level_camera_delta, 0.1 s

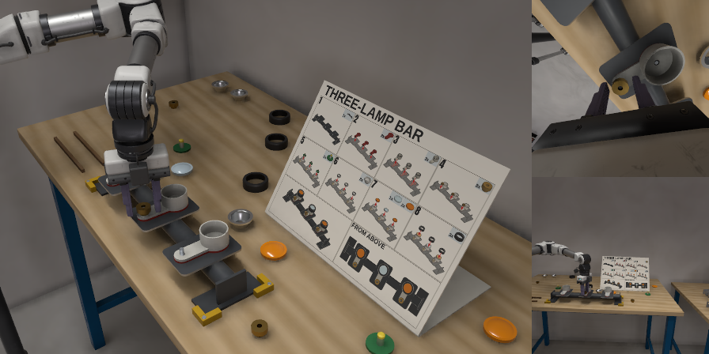R -240 630 878, -1 100 -1, 96 1 28, 42. Base. Camera 711, 0 54 84, 100 1 0

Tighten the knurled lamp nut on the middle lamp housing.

R500500500500500500501 B500500500
